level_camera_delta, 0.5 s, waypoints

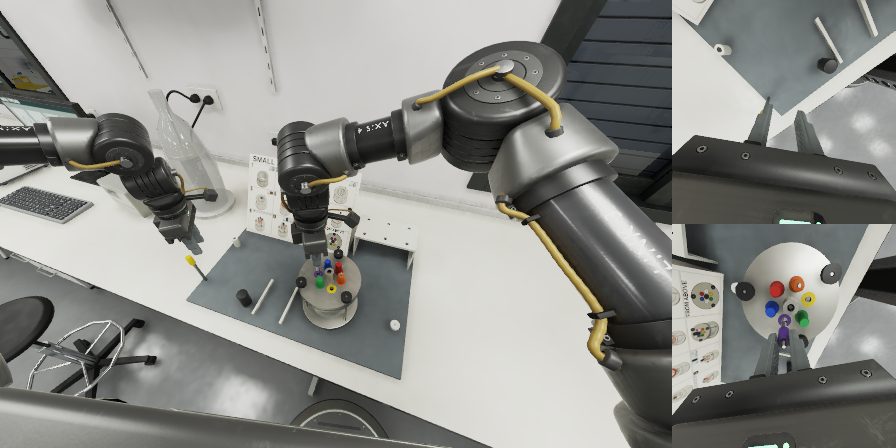R -48 452 325, 1 100 0, 19 0 -98, 16. L -367 466 375, 1 100 0, 31 0 -95, 32. Base. Camera 682, 0 72 70, 100 0 0

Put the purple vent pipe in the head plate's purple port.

R500504500500500502485 L434532512500476500500 B500500499
